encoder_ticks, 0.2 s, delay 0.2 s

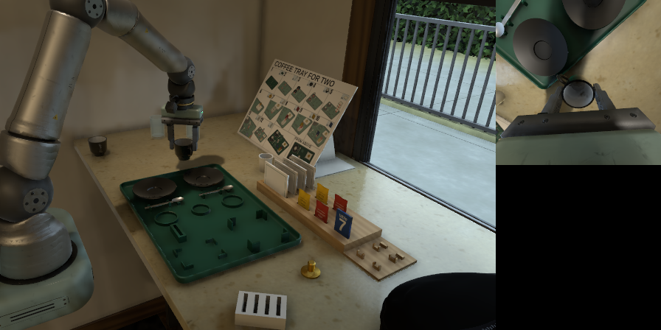R joints -24 23 5 104 -2 53 -24, 478 231 80, 0 1 -100, -80 60 0, 57. Torso joints 521. Base. Camera 39 -835 566, 48 77 -43, 86 -51 3
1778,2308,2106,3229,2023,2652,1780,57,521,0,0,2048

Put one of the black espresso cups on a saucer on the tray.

1871,2281,2067,3290,2039,2621,1729,49,521,0,0,2048
